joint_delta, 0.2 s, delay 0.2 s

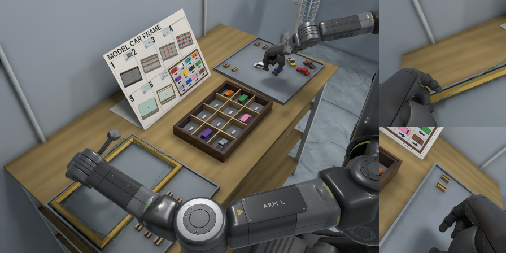R joints 64 87 -73 120 50 -55 58, 431 -407 75, 1 1 -100, 98 -21 1, 15, tips 15 26 125, 15 68 126, 6 44 74, -10 40 66, -21 39 59. L joints 84 46 -84 52 102 -48 2, 670 352 96, -2 -31 -95, -100 5 0, 55, tips 15 1 124, 15 -94 125, 6 -44 74, -10 -40 66, -22 -39 60. Torso joints 265. Base. Camera 129 701 868, 38 -60 -71, -85 -52 -1

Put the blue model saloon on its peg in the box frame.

R463539490365585626362499t500500500i500500500m500500500l499500500 L500500500500500500500499t500500500i500500500m500500499r500500500l500500500 B500500500
